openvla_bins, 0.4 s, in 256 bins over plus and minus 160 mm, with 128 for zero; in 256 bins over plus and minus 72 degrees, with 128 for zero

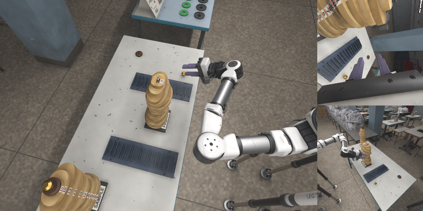R 136 -172 923, -80 -11 59, -42 -61 -68, 36. Base. Camera 1057, 1 -48 -88

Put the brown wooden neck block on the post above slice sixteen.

130 125 133 127 131 128 84 128 128 128
